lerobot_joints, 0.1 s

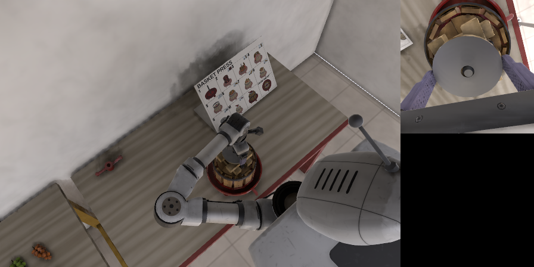R joints -57 104 88 138 80 81 24, 554 -71 981, 1 1 -100, -97 25 -1, 104. Torso joints 687. Base. Camera 209 282 2147, 38 -23 -90, -63 -77 -8
{"j1.pos": -57.0, "j2.pos": 103.6, "j3.pos": 88.1, "j4.pos": 138.3, "j5.pos": 80.0, "j6.pos": 81.5, "j7.pos": 23.6, "grip.pos": 94, "t1.pos": 687.5, "forward.pos": 0.0, "left.pos": 0.0, "turn_left.pos": 0.0}

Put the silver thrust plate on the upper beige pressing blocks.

{"j1.pos": -57.0, "j2.pos": 103.4, "j3.pos": 88.7, "j4.pos": 138.4, "j5.pos": 80.6, "j6.pos": 81.2, "j7.pos": 23.5, "grip.pos": 85, "t1.pos": 687.7, "forward.pos": -0.2, "left.pos": 0.1, "turn_left.pos": 0.0}
